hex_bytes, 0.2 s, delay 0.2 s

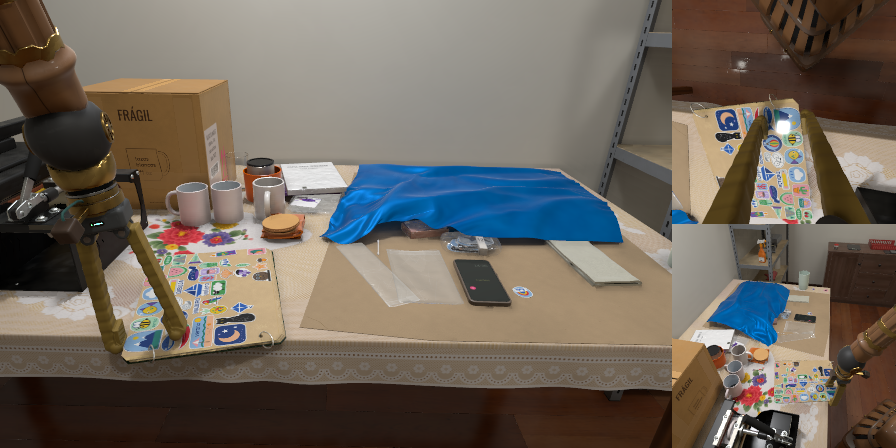R -296 441 558, 12 99 3, -97 13 -21, 68. Camera 462, 0 41 91, 100 -1 0

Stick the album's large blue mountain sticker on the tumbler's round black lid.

8008007FA7DA80581A8D5
